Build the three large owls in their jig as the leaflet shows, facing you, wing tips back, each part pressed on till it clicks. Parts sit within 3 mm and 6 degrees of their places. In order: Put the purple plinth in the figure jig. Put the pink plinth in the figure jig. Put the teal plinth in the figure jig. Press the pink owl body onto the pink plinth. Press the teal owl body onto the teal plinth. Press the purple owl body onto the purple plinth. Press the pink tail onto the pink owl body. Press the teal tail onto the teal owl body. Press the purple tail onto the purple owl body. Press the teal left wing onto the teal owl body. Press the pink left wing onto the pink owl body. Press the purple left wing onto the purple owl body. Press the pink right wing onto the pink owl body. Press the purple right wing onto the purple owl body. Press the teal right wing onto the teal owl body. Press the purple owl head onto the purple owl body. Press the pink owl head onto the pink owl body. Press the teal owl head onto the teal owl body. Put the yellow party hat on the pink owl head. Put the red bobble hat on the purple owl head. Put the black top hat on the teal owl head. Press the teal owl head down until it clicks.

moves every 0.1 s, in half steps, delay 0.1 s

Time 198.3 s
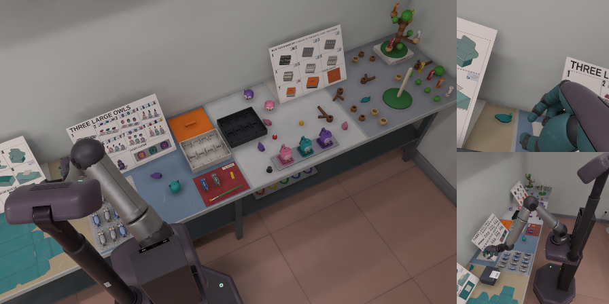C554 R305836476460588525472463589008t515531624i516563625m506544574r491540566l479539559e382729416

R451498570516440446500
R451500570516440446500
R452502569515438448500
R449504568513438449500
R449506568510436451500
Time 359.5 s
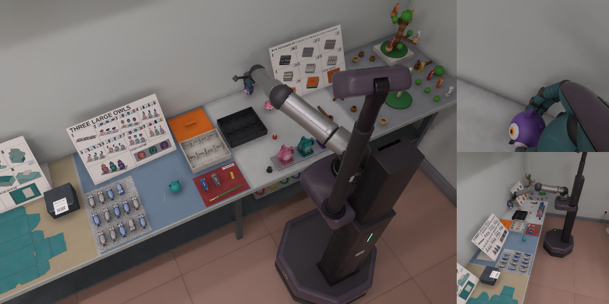C554 R509862615500600500479500598046t515512624i524573625m507574625r490540560l479540554e539773511

hold
Rt503531493r500501498l500501498
hold
R503494498
R505480496t503531494r499501499l500501499
R505462491
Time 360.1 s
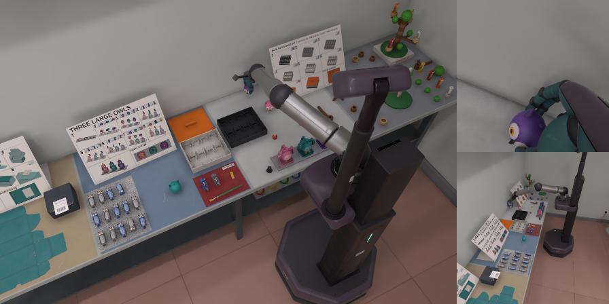C554 R509862615500600500479500598046t515512624i524573625m506574625r491541557l479541552e539773511

R513454474
R522456457r500501499
R526472449
R522484454
R516494469
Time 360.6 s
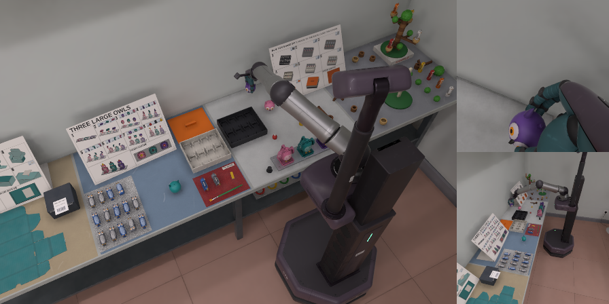C554 R512855609500600500479500598046t516512624i524573625m506573625r490542556l478541551e539762505

hold
hold
hold
hold
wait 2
B497506500
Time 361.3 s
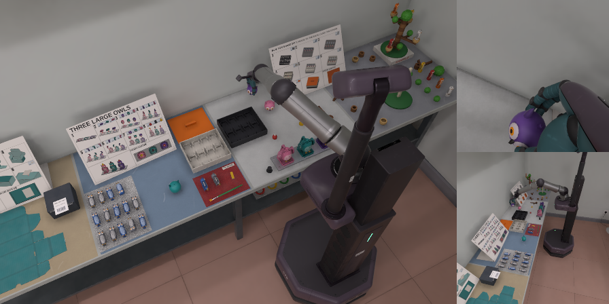C554 R513855606500600500479500598046t516512624i524573625m506573625r490542556l478541551e539760504

B492516500
R500498497502500499500 B486529500
R498496494 B482540500
B478549500
B475555501
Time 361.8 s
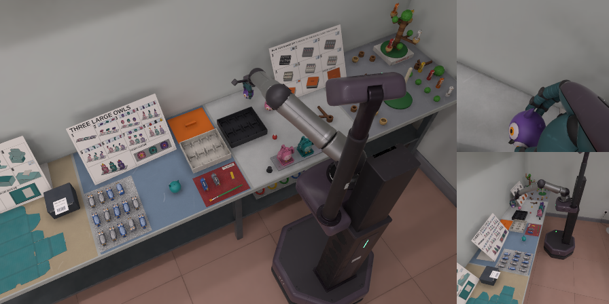C554 R506854598500600500479500598046t516512624i524573625m506573625r490542556l478541551e532760495

B472559501
B472560500
B473558500
B475554500
B478547500
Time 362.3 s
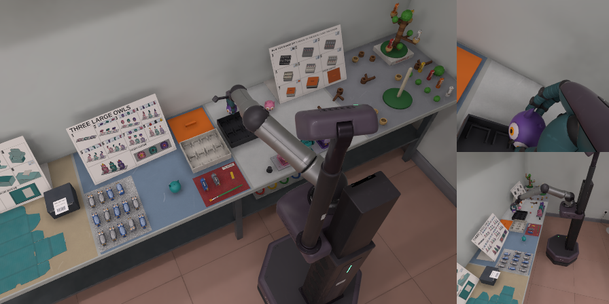C554 R482854569501600500479500598046t516512624i524573625m506573625r490542556l478541551e506760465

B482538500
B487528501
B493516500
hold
hold
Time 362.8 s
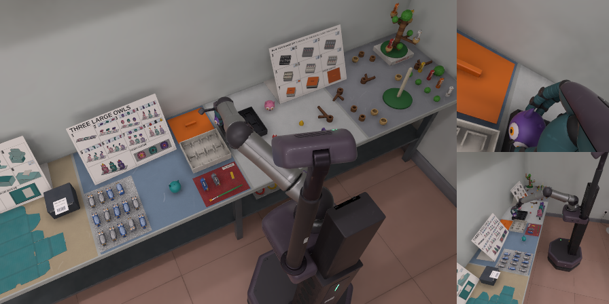C554 R471854556501600500479500598046t516512624i524573625m506573625r490542556l478541551e497760454

hold
hold
hold
hold
hold
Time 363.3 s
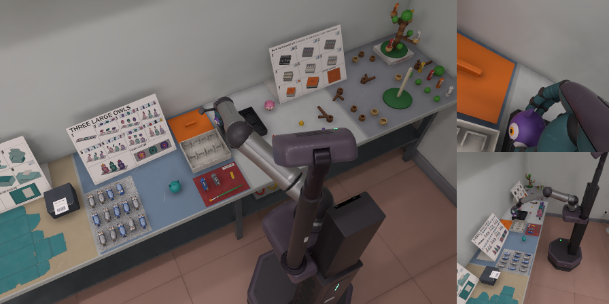C554 R471854557500600500479500598046t516512624i524573625m506573625r490542556l478541551e497760454

R515478496500498500500
R532458492500496500500
R567444488500490500500
R599444480502484499500
R627454473502478499500
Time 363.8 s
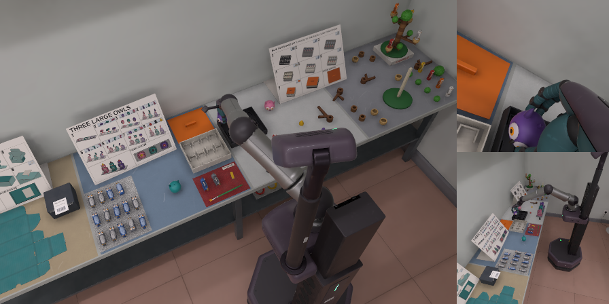C554 R477849555501600500476500597046t516512624i524573625m506573625r490542556l478541551e500754454

R644464470502476499500
R653472468502474499500
R655478466502474499500
R655482466502474499500
R656488468502474499500
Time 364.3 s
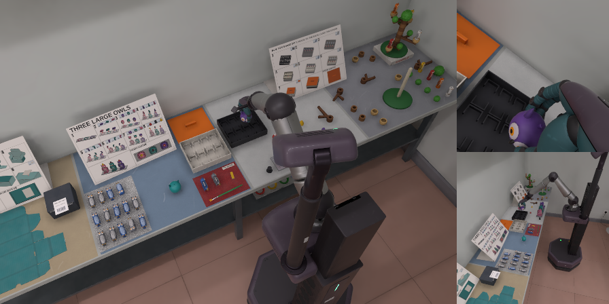C554 R510842549502600502459499591046t516512624i524573625m506573625r490542556l478541551e538731461

R657490470502474499500
R659494468502472499500
R659494468502472499500e661494484
R659498466502474499500e647500475
R658498467502474499500
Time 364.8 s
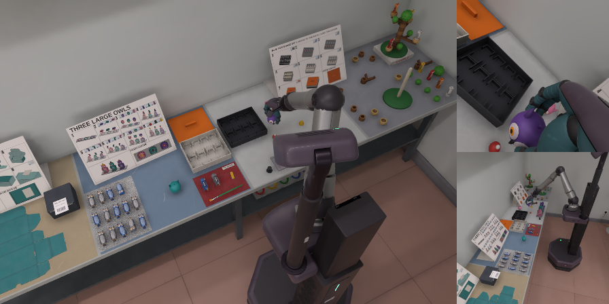C554 R538841544503600504444499583046t516512624i524573625m506573625r490542556l478541551e568727462

R658500467502474499500
R659502468502474499500
R660504467502474499500
R659504468502474499500
R655506466502474499500
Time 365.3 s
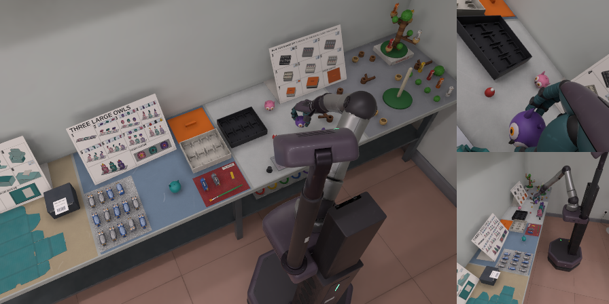C554 R570842538503600505430498571046t516512624i524573625m506573625r490542556l478541551e593729455

R645510467500476497500
R628514472500480497500
R595522478500486497500
R558526487502492499500
R527522492
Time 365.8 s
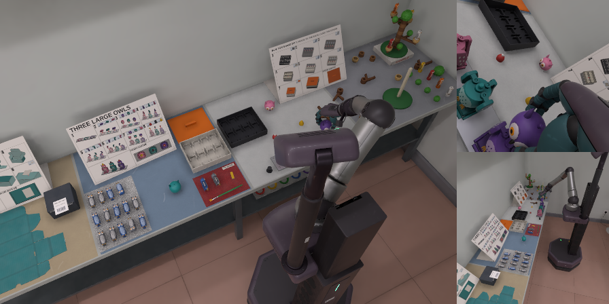C554 R597845533504600507420499560046t516512624i524573625m506573625r490542556l478541551e607735451

R509512495500498500500
hold
hold
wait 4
R498498497
hold
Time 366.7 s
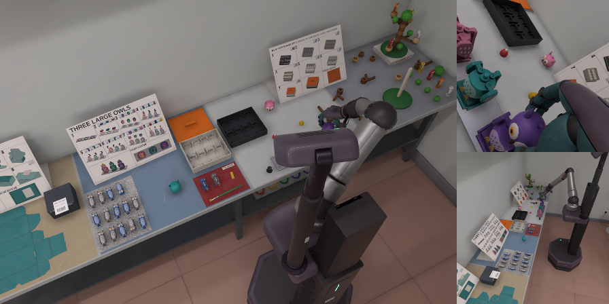C554 R599847532504600507419499559046t516512624i524573625m506573625r490542556l478541551e610737451

hold
hold
R498502497502498499500
R498506497504498499500
R498508497
R499508498
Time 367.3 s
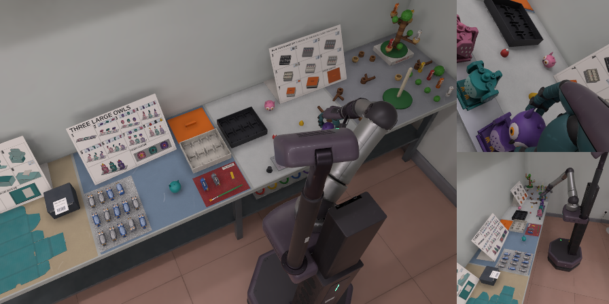C554 R598848532504600508419499558046t516512624i524573625m506573625r490542556l478541551e610737451

R499508498
R499510498
R500512497
R500514497
R499518498
